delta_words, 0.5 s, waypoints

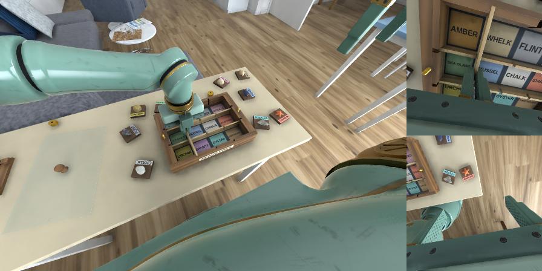R 338 141 311, 0 100 0, 92 0 40, 110. L -58 381 242, 0 100 0, 92 0 40, 4. Base. Camera 1227, 0 86 50, 100 0 0

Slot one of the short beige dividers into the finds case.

R away 1 L right 1 down 7 near 1 tipaway 0 close 4 B500500500
